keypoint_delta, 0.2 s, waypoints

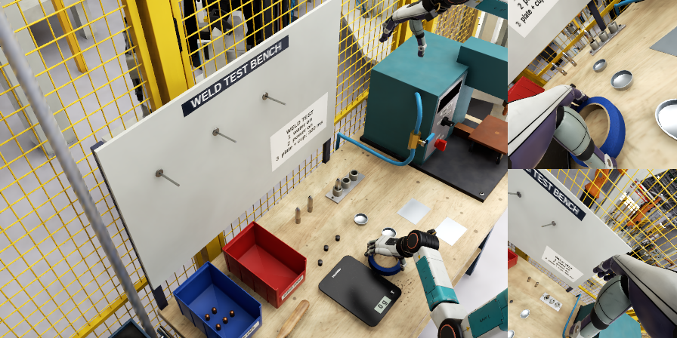R 342 737 1149, 0 100 0, -73 0 69, 93, tips 15 -10 122, 21 103 119, 4 105 123, -13 105 119, -28 101 98. L 343 1416 930, 0 100 0, 73 0 -68, 93, tips 16 12 121, 21 -107 117, 4 -107 122, -13 -106 119, -28 -99 100. Camera 2334, -5 72 70, 100 7 0

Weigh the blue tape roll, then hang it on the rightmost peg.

R500500500 L500489500496501504503501498t497483502i499514504m501509502r501504501l500500500
